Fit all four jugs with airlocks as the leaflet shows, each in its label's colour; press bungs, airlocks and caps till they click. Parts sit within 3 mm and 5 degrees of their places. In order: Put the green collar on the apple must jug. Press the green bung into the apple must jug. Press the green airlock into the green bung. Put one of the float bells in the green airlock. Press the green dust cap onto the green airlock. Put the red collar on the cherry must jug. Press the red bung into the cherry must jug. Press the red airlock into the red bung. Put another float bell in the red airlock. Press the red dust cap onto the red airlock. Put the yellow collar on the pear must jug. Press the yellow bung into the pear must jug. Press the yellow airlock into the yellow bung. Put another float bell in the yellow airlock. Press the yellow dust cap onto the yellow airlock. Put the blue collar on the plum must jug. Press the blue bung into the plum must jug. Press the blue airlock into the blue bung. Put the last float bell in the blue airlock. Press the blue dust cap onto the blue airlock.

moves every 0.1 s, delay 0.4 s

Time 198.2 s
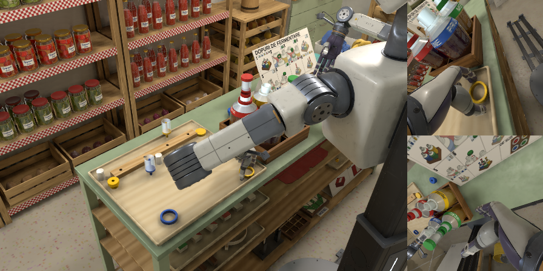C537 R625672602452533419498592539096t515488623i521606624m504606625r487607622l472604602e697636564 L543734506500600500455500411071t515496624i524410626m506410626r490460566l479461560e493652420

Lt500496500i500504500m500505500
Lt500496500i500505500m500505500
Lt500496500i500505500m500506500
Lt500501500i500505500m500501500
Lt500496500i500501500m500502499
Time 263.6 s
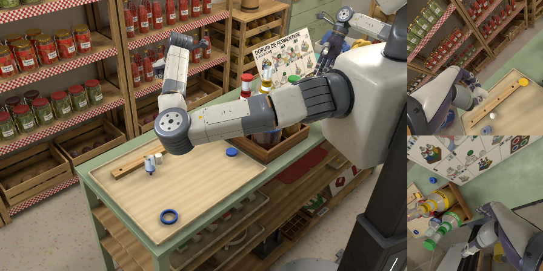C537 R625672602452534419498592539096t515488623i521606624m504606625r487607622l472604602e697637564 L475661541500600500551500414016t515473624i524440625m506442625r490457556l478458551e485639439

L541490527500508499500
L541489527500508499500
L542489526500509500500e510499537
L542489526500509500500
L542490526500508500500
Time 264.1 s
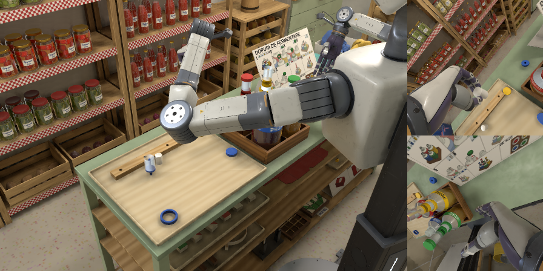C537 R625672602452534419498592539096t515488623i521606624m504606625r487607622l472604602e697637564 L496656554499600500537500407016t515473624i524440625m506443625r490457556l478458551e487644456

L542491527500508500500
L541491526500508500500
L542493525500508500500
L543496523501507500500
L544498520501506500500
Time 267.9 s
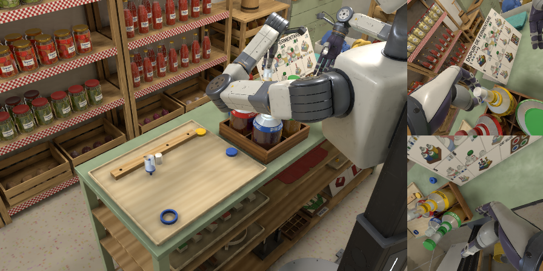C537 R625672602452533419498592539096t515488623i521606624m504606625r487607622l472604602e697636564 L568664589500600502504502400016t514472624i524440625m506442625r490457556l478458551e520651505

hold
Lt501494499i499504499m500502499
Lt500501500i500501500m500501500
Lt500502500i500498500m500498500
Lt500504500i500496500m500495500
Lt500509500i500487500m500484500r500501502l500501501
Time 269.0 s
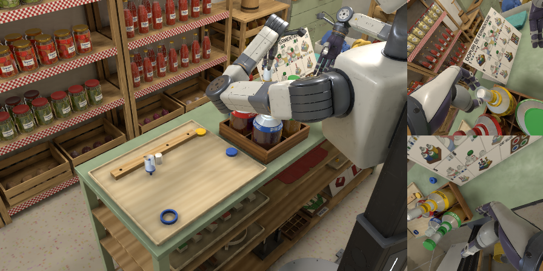C537 R625672602452533419498592539096t515488623i521606624m504606625r487607622l472604602e697636564 L568666589500600502504502400032t514479625i524432626m506432626r490458557l478458551e520651505

Lr500501505
hold
hold
hold
L499493500
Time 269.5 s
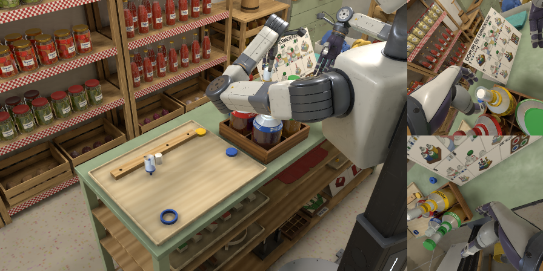C537 R625672602452533419498592539096t515488623i521606624m504606625r487607622l472604602e697636564 L568666589500600502504502400058t515490625i524417626m506417626r490459564l478461559e520651505

L498487500
L496480499
L492480497499499500500
L479483494499496500500
L466489492499493500500
L456496490499491500500e478496482
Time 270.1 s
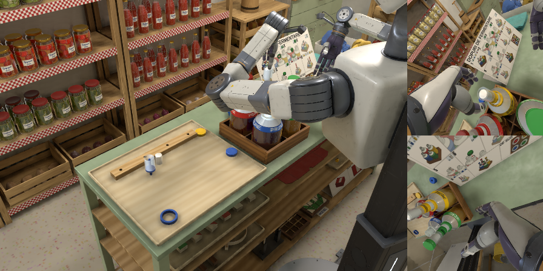C537 R625672602452533419498592539096t515488623i521606624m504606625r487607622l472604602e697636564 L567662589500600502504502400058t515490625i524417626m506417626r490460566l478461559e519650506

L452499489499491500500
L450500489500490500500
L451502488500490499500
L453505487499490499500
L455508486499491499500
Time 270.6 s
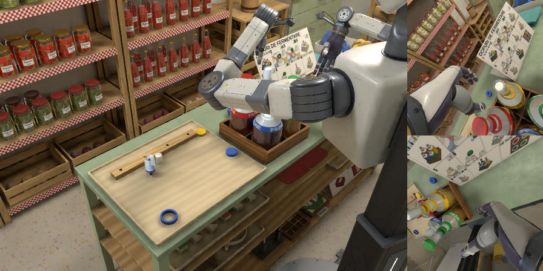C537 R625672602452533419498592539096t515488623i521606624m504606625r487607622l472604602e697636564 L553656586499600501514501401058t515490625i524417626m506417626r490460566l478461559e514646502

L456512484500490499500
L457515482501490499500
L457518480501490499500e483505467
L458518480500490499500
L458518481500490499500
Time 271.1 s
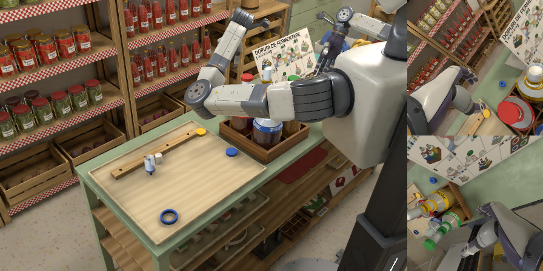C537 R625672602452533419498592539096t515488623i521606624m504606625r487607622l472604602e697636564 L529659580501600500530500405058t515490625i524417626m506417626r490460566l478461559e503647491

L461519483501490499500
L468526486501492499500
L477533490501494499500
L487542495
L494548499
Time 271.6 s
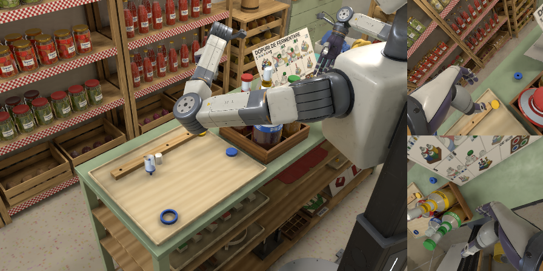C537 R625672602452533419498592539096t515488623i521606624m504606625r487607622l472604602e697636564 L507667570503600501546500411058t515490625i524417626m506417626r490460566l478461559e495650475

L500550501
L501549501
L501549501500499500500e507514495
L502550501
L502550501500500500500
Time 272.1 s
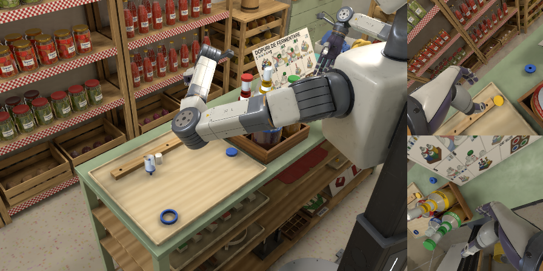C537 R625672602452534419498592539096t515488623i521606624m504606625r487607622l472604602e697636564 L499687567504600502552500415058t515490625i524417626m506417626r490460566l478461559e495656465

L502548501
L500543500
L501536500
L500527500
L500519500
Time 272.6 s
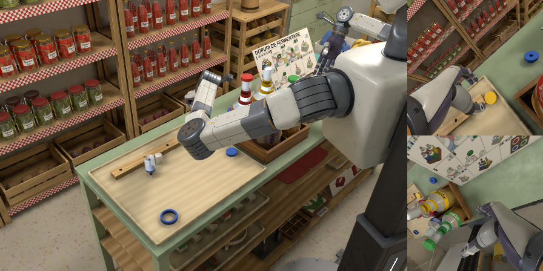C537 R625672602452534419498592539096t515488623i521606624m504606625r487607622l472604602e697636564 L499712568504600502553499415058t515490625i524417626m506417626r490460566l478461559e499664463

L500510500
L500504500
hold
hold
hold
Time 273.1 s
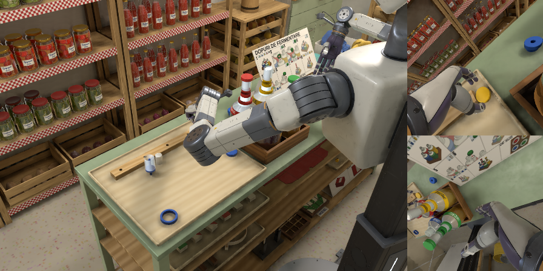C537 R625672602452533419498592539096t515488623i521606624m504606625r487607622l472604602e697636564 L499726568504600502553500415058t515490625i524417626m506417626r490460566l478461559e503670463

L500503500
L499506499
L499510499
L499511499
L500511500
L500510500
L500508501
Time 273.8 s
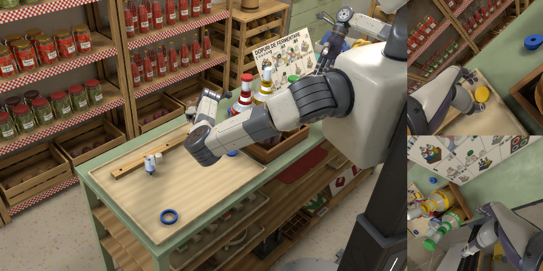C537 R625672602452533419498592539096t515488623i521606624m504606625r487607622l472604602e697636564 L499728568504600502553500415058t515490625i524417626m506417626r490460566l478461559e504670463

L500506500
hold
hold
hold
Lt500495500i500505500m500505500
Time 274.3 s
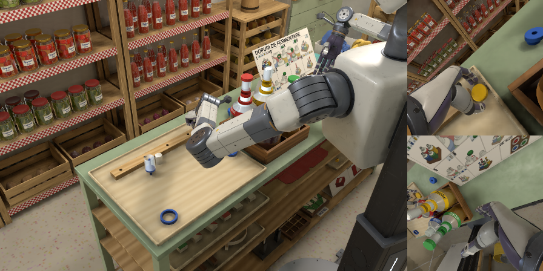C537 R625672602452533419498592539096t515488623i521606624m504606625r487607622l472604602e697636564 L499733568504600502553500415058t515490625i524417626m506417626r490460566l478461559e505672463

hold
Lm500505500
Lt500496500i500505500m500506500
Lt500496500i500506500m500506500
Lt500496500m500506500
Lt500496500i500506500m500506500
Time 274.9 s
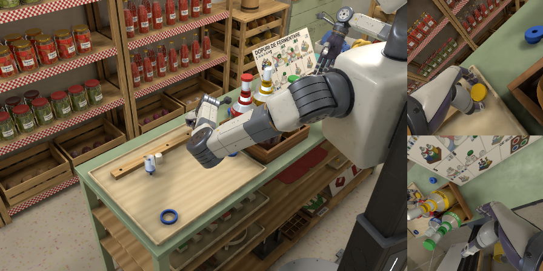C537 R625672602452533419498592539096t515488623i521606624m504606625r487607622l472604602e697636564 L499734568504600502553500415051t515487625i524421626m506420626r490460566l478461559e505672463

Lt500500499i499501500m500506500
Lt500492499i499504499m500504499
Lt502477495i498510497m500509496r500499498l501499498
Lt503463489i498517495m500514493r500500497
Lt503462487i498518495m500516493l501499497
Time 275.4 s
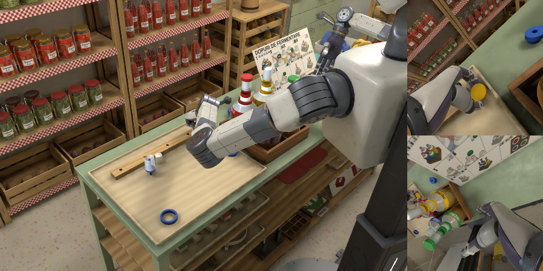C537 R625672602452533419498592539096t515488623i521606624m504606625r487607622l472604602e697636564 L499734568504600502553500415042t515484625i524426626m506428626r490460566l478461559e505672463

Lt503462488i498519495m500517494r500500497
Lm499517494r500500497l500500498
Ll500500498
Lr500500497l500500498
hold
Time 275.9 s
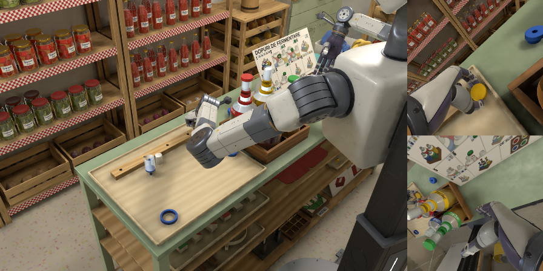C537 R625672602452533419498592539096t515488623i521606624m504606625r487607622l472604602e697636564 L499734568504600502553500415038t515481624i524428625m506429625r490460563l479460557e505672463

Lr500499497l500499498
hold
hold
L500494500r500499498l500499498
L500487501
L500477501e491490499
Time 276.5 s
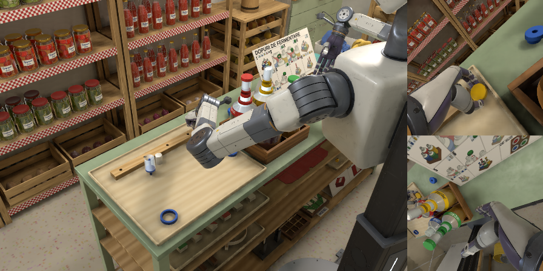C537 R625672602452533419498592539096t515488623i521606624m504606625r487607622l472604602e697636564 L499734568504600502553500415038t515481624i524428625m505430625r490459559l479459553e505672463

L501470500r499499499
L500460501
L500453501
L500449501
L500450499
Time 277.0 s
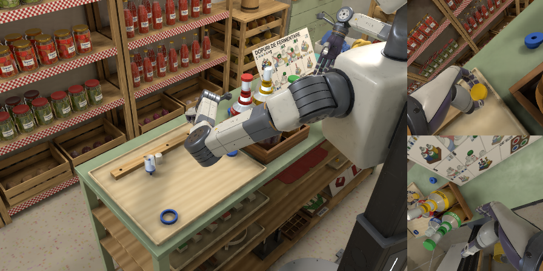C537 R625672602452533419498592539096t515488623i521606624m504606625r487607622l472604602e697636564 L499728568504600502553500415038t515481624i524428625m505430625r490458556l478458551e504671463

L500450500
L501450501
L505451502499502500500
L509452504499504501500e493481512
L515453507499507501500
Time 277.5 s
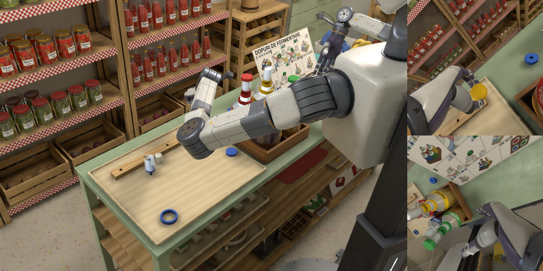C537 R625672602452533419498592539096t515488623i521606624m504606625r487607622l472604602e697636564 L499704568504600503553500415038t515481624i524428625m505430625r490458556l478458551e498663463

L521455510499509502500
L525458512499510502500
L526459512499510502500
L528462513499510502500
L532467514499510501500
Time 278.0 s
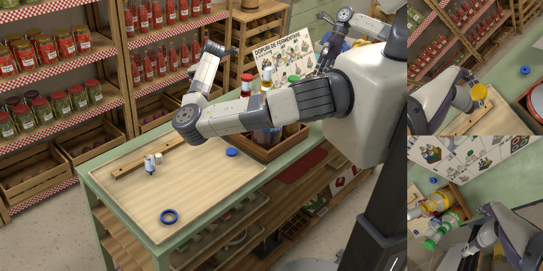C537 R625672602452533419498592539096t515488623i521606624m504606625r487607622l472604602e697636564 L504679570503600501547500412038t515481624i524428625m505430625r489458556l478458551e495655468

L537478515500510501500
L542486516500510500500
L547491516500510500500
L549492516500510500500
L549493514500510499500e517496525
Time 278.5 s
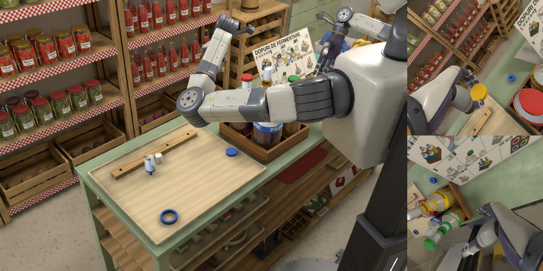C537 R625672602452533419498592539096t515488623i521606624m504606625r487607622l472604602e697636564 L518660576500600500531500405038t515481624i524428625m505430625r489458556l478458551e497648481

L549494512500509499500
L549496509500508498500
L549499507500507497500
L546503508500506497500
L540506510500504497500
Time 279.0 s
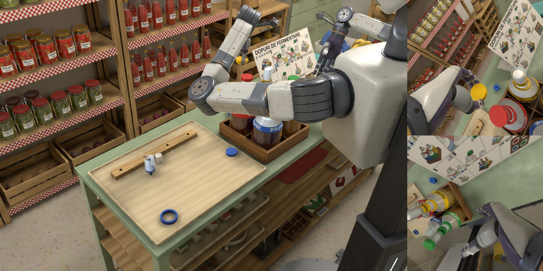C537 R625672602452533419498592539096t515488623i521606624m504606625r487607622l472604602e697636564 L542656583500600500514500401038t515481624i524428625m505430625r489458556l478458551e506646495

L528513510500502498500
L516518508500501499500
L507520505
L502515502
L500509500
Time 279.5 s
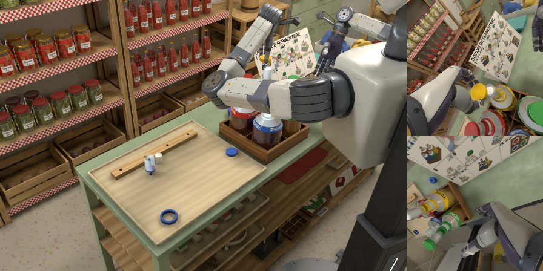C537 R625672602452533419498592539096t515488623i521606624m504606625r487607622l472604602e697636564 L565657587504600500504499400038t515481624i524428625m505430625r489458556l478458551e516647505

hold
hold
L500500500
hold
hold
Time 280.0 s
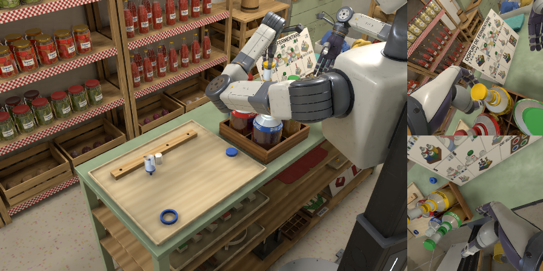C537 R625672602452533419498592539096t515488623i521606624m504606625r487607622l472604602e697636564 L568664589504600499503499400038t515481624i524428625m505430625r489458556l478458551e519651505

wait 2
L499501500
hold
L500502500
L500503500
L501504500
L500503500
L500503500
L500504500
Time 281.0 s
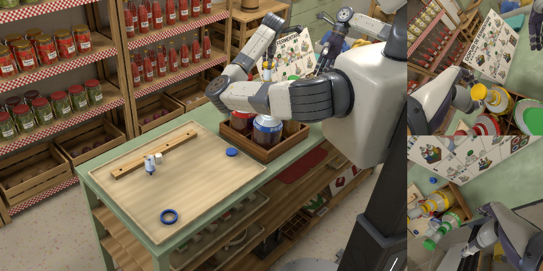C537 R625672602452533419498592539096t515488623i521606624m504606625r487607622l472604602e697636564 L567665589504600500503500400038t515481624i524428625m505430625r489458556l478458551e519651505

hold
L500502500
hold
hold
hold
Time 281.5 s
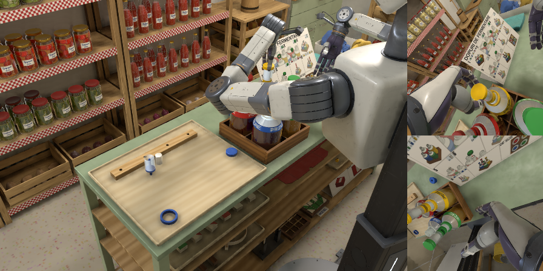C537 R625672602452533419498592539096t515488623i521606624m504606625r487607622l472604602e697636564 L568666589504600500503500400038t515481624i524428625m505430625r489458556l478458551e519652505

hold
L500501500
L500502500
L500503500
hold
L500502500
L500503500
L500504500
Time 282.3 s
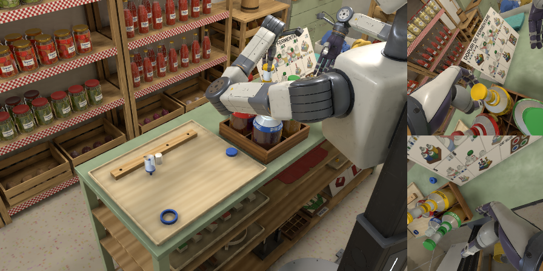C537 R625672602452533419498592539096t515488623i521606624m504606625r487607622l472604602e697636564 L568667589504600500503499400038t515481624i524428625m505430625r489458556l478458551e519652504

hold
L500505500
hold
L500506500
L500507500
L499507500
L499508500
L499509500
L500509500
L499510500
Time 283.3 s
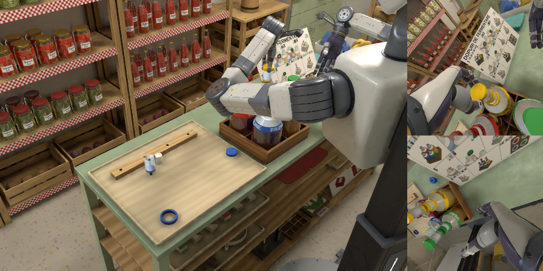C537 R625672602452534419498592539096t515488623i521606624m504606625r487607622l472604602e697636564 L568668589504600500503500400037t515481624i524428625m505430625r489458556l478458551e519653504

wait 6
L499509500t502463487r500499500
L499507500
L499506500
L499504501
L499502500
L499501500
L499500500
L500500500
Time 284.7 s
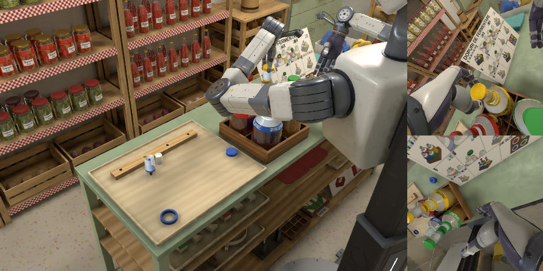C537 R625672602452534419498592539096t515488623i521606624m504606625r487607622l472604602e697636564 L568668589504600500503500400037t514481624i524428625m505430625r490457556l478458551e519653504

hold
L500499500
hold
hold
L500498500
hold
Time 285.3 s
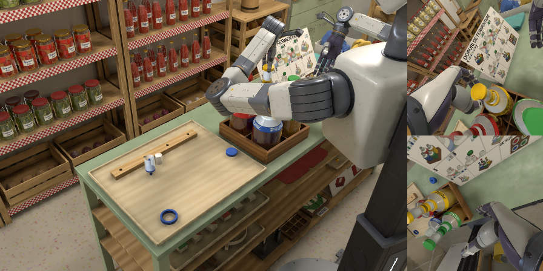C537 R625672602452533419498592539096t515488623i521606624m504606625r487607622l472604602e697636564 L568668589504600500504500400037t514481624i524427625m505430625r490457556l478458551e519653504

hold
hold
hold
hold
L500500500
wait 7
Lt502473493i499514497m500512496
Lt501492499i500504499m500504499
Lt500501500i500499500m500499500
Lt500503500i499496500m500497500
Lt500505500i499495500m500494500
Lt500516499i500481499m500481499r500500503l500500503
Lt501514500i500486500m501483500r500501504l500501504
Lt501509500i500491500m501489500r501504505l501502506
Lt501501500r500502506l501502503
Lr500500504l500500503
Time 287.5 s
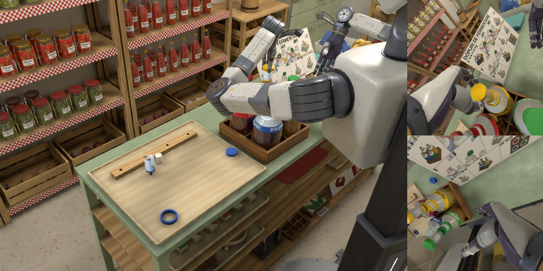C537 R625672602452533419498592539096t515488623i521606624m504606625r487607622l472604602e697636564 L568668589504600500503500400047t514486624i523423625m505425625r490457556l478458551e520653504

Lr500499503l500500502
Lr500500502
hold
Lr500501501l500500501
Lr500500501
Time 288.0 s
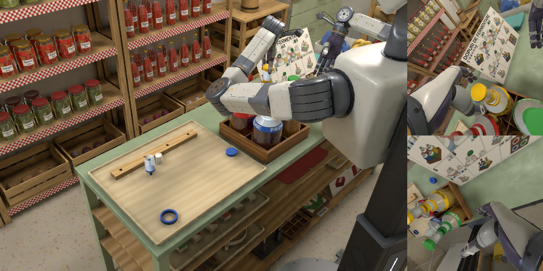C537 R625672602452533419498592539096t515488623i521606624m504606625r487607622l472604602e697636564 L568668589504600500503500400071t515496624i523411625m506410625r490459564l478460557e520653504

Ll501501501
L500496500
L500489499
L499480498
L498476497
L492476491
L484481483500500501500
L476488474
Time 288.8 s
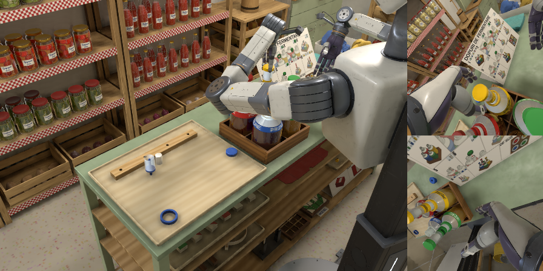C537 R625672602452533419498592539096t515488623i521606624m504606625r487607622l472604602e697636564 L568665589504600500503500400070t515496624i523411625m506411625r490460566l479461559e520652505

L471496467500500501500
L467500463500500501500
L467501463499500502500
L467500464
L468501465500501501500
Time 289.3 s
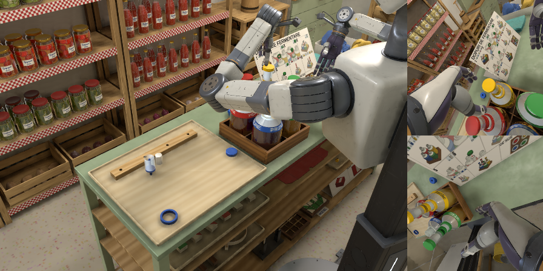C537 R625672602452533419498592539096t515488623i521606624m504606625r487607622l472604602e697636564 L560655581503600500503500400070t515496624i523411625m506411625r490460566l479461559e514648502

L468502465500500501500
L468504464e477497456
L470507465499498501500
L470512465499497501500
L472516467500497501500
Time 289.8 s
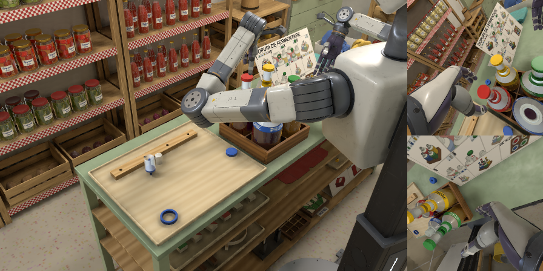C537 R625672602452533419498592539096t515488623i521606624m504606625r487607622l472604602e697636564 L543656563501600501503501400070t515496624i523411625m506411625r490460566l479461559e501651484

L472519467500496500500
L473520467500495500500
L473520467499495500500
L473520466499495500500
L473520465500496500500
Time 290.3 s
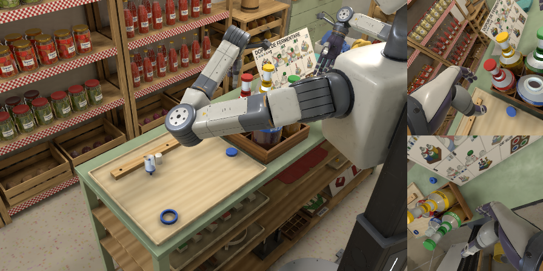C537 R625672602452533419498592539096t515488623i521606624m504606625r487607622l472604602e697637564 L528661546499600501507501400070t515496624i523411625m506411625r490460566l479461559e490650461

L472520464500496500500
L472519464500496500500
L473519465500495500500
L473521465500495500500
L476520466500496500500e513429481
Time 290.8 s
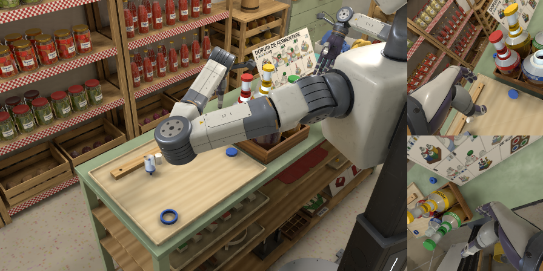C537 R625672602452533419498592539096t515488623i521606624m504606625r487607622l472604602e697637564 L514672529499600500515500401070t515496624i523411625m506411625r490460566l479461559e486641432

L478519464500497500500
L481519461500497499500
L482520459
L483520458500498500500
L483520458500498501500
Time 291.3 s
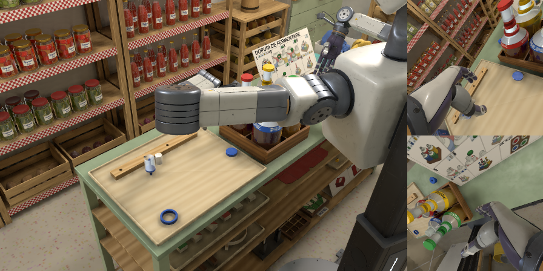C537 R625672602452533419498592539096t515488623i521606624m504606625r487607622l472604602e697636564 L500682511499600500523500403070t515496624i523411625m506411625r490460566l479461559e489605413

L483520459500498500500
L482520460500498500500
L482520460500497500500
L483519459
L484520459499498500500
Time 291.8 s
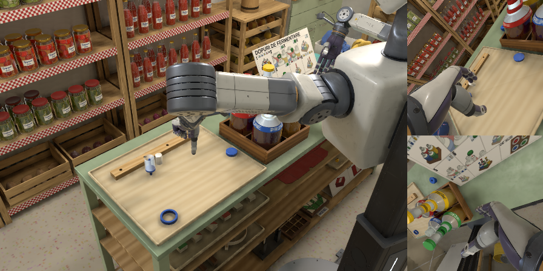C537 R625672602452533419498592539096t515488623i521606624m504606625r487607622l472604602e697636564 L491692491499600500526501404070t515496624i523411625m506411625r490460566l479461559e496590406

L484521460499498500500
L484522461499498500500
L484523462500498500500
L486527465
L489533470500499500500
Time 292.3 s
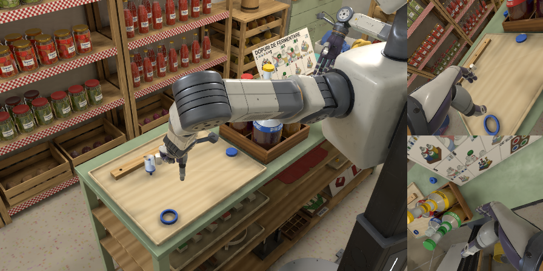C537 R625672602452533419498592539096t515488623i521606624m504606625r487607622l472604602e697636564 L482702470499600500530500405070t515496624i523411625m506411625r490460566l479461559e501590397

L493535479
L496533489
L498527496
L500521499
L500512500
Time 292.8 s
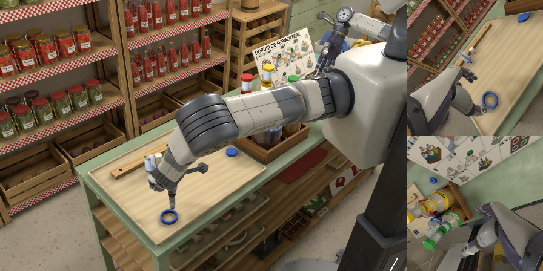C537 R625672602452533419498592539096t515488623i521606624m504606625r487607622l472604602e697636564 L474716453500600500532500405070t515496624i523411625m506411625r490460566l479461559e504599390

L500505500
hold
hold
hold
L500503501
